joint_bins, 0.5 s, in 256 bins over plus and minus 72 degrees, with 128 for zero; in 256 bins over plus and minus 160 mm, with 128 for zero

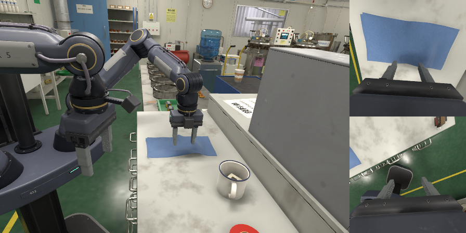R joints -10 38 39 77 -37 89 27, 460 -10 173, 0 0 -100, 42 -91 0, 75. L joints 44 32 49 91 -46 74 -27, 480 332 56, 0 0 -100, 69 72 0, 58. Torso joints 576. Camera 790 -213 456, -50 75 -43, 82 57 6

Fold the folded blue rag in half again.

128 128 128 128 128 128 128 173 128 134 126 132 122 122 129 141 128
